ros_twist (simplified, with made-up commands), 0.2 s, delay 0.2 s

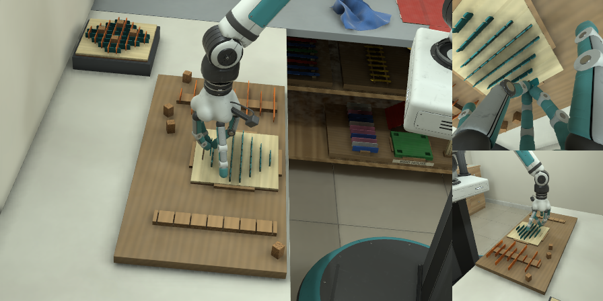R 559 232 92, 4 -3 -100, 98 19 3, 2, tips 0 -7 146, 100 -33 139, 6 7 148, -7 7 148, -99 -32 139. Camera 292 1443 1068, 15 -77 -63, -97 -25 7

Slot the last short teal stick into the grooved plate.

twist: {linear: {x: 0.026, y: -0.027, z: -0.046}, angular: {x: 0.00, y: -0.02, z: 0.00}}
gripper: {position: 0.000}
thumb: {thumb_x: 0.000, thumb_y: 0.000, thumb_z: 0.000}
index: {index_x: 0.000, index_y: 0.000, index_z: 0.000}
middle: {middle_x: 0.000, middle_y: 0.000, middle_z: 0.000}
ring: {ring_x: 0.000, ring_y: 0.000, ring_z: 0.000}
little: {little_x: 0.000, little_y: 0.000, little_z: 0.000}
